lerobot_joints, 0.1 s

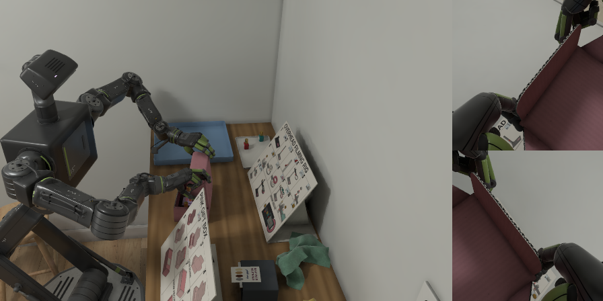R joints 87 19 -112 115 -15 -71 92, 513 68 167, 74 18 -64, 49 51 71, 65, tips 15 6 125, 24 86 125, 7 85 125, -10 40 66, -21 40 59. L joints 54 83 -81 127 -43 -31 101, 493 267 164, 77 -8 -64, -55 44 -71, 65, tips 16 -5 124, 23 -87 125, 7 -85 125, -10 -40 66, -21 -39 60. Torso joints 375. Base. Camera 781 -1108 1142, -13 82 -56, 99 17 3
{"right_j1.pos": 86.5, "right_j2.pos": 19.5, "right_j3.pos": -112.2, "right_j4.pos": 115.0, "right_j5.pos": -14.7, "right_j6.pos": -71.1, "right_j7.pos": 91.9, "right_grip.pos": 68, "right_thumb_x.pos": 14.9, "right_thumb_y.pos": 5.7, "right_thumb_z.pos": 124.5, "right_index_x.pos": 23.6, "right_index_y.pos": 85.8, "right_index_z.pos": 125.3, "right_middle_x.pos": 6.6, "right_middle_y.pos": 85.2, "right_middle_z.pos": 125.3, "right_ring_x.pos": -9.9, "right_ring_y.pos": 39.9, "right_ring_z.pos": 65.9, "right_little_x.pos": -20.9, "right_little_y.pos": 39.6, "right_little_z.pos": 59.0, "left_j1.pos": 53.8, "left_j2.pos": 82.5, "left_j3.pos": -81.1, "left_j4.pos": 127.1, "left_j5.pos": -43.4, "left_j6.pos": -30.9, "left_j7.pos": 101.3, "left_grip.pos": 68, "left_thumb_x.pos": 16.2, "left_thumb_y.pos": -5.4, "left_thumb_z.pos": 124.2, "left_index_x.pos": 23.1, "left_index_y.pos": -86.5, "left_index_z.pos": 125.4, "left_middle_x.pos": 6.7, "left_middle_y.pos": -84.8, "left_middle_z.pos": 124.9, "left_ring_x.pos": -9.9, "left_ring_y.pos": -40.3, "left_ring_z.pos": 65.8, "left_little_x.pos": -21.3, "left_little_y.pos": -39.2, "left_little_z.pos": 59.8, "t1.pos": 374.7, "forward.pos": 0.0, "left.pos": 0.0, "turn_left.pos": 0.0}

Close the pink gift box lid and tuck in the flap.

{"right_j1.pos": 85.5, "right_j2.pos": 15.9, "right_j3.pos": -112.7, "right_j4.pos": 113.7, "right_j5.pos": -15.3, "right_j6.pos": -73.3, "right_j7.pos": 92.0, "right_grip.pos": 63, "right_thumb_x.pos": 17.9, "right_thumb_y.pos": 8.7, "right_thumb_z.pos": 124.5, "right_index_x.pos": 23.6, "right_index_y.pos": 83.8, "right_index_z.pos": 125.3, "right_middle_x.pos": 6.6, "right_middle_y.pos": 84.2, "right_middle_z.pos": 125.3, "right_ring_x.pos": -9.9, "right_ring_y.pos": 39.8, "right_ring_z.pos": 65.9, "right_little_x.pos": -20.7, "right_little_y.pos": 39.6, "right_little_z.pos": 59.1, "left_j1.pos": 52.3, "left_j2.pos": 80.2, "left_j3.pos": -82.1, "left_j4.pos": 128.6, "left_j5.pos": -45.7, "left_j6.pos": -34.4, "left_j7.pos": 99.7, "left_grip.pos": 52, "left_thumb_x.pos": 16.2, "left_thumb_y.pos": -11.4, "left_thumb_z.pos": 124.2, "left_index_x.pos": 23.8, "left_index_y.pos": -84.3, "left_index_z.pos": 125.5, "left_middle_x.pos": 6.6, "left_middle_y.pos": -82.8, "left_middle_z.pos": 124.9, "left_ring_x.pos": -9.9, "left_ring_y.pos": -40.3, "left_ring_z.pos": 65.8, "left_little_x.pos": -21.1, "left_little_y.pos": -38.6, "left_little_z.pos": 59.5, "t1.pos": 379.2, "forward.pos": 0.0, "left.pos": 0.1, "turn_left.pos": 0.0}
